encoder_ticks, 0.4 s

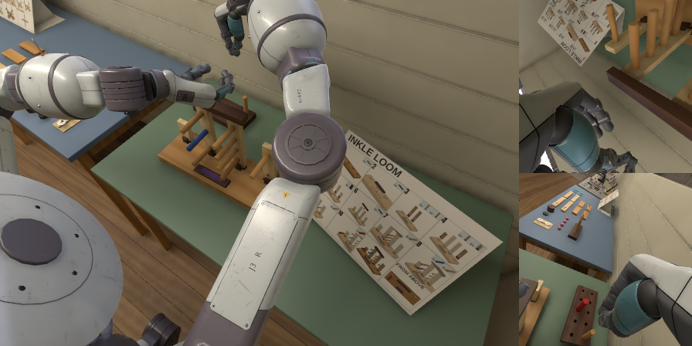R joints 146 -1 -87 46 120 -73 -28, 853 247 1153, -1 0 -100, 22 98 -1, 0, tips 19 51 153, 25 63 155, 9 56 78. L joints 146 66 -86 134 50 -59 -36, 719 207 1162, 94 31 -14, -24 90 35, 28, tips 21 -34 153, 34 -82 155, 9 -82 154. Torso joints 283. Base. Camera 250 -291 1637, 47 36 -81, 58 -81 -3
3705,2038,1056,2573,3417,1219,1727,0,19,51,153,25,63,155,9,56,78,3705,2799,1067,3578,2620,1378,1633,28,21,-34,153,34,-82,155,9,-82,154,283,0,0,2048

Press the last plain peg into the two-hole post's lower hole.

3704,2037,1056,2571,3418,1218,1726,0,24,77,141,30,36,142,9,56,78,3693,2815,1063,3520,2714,1425,1570,30,21,-33,153,34,-83,155,9,-83,154,283,0,0,2048
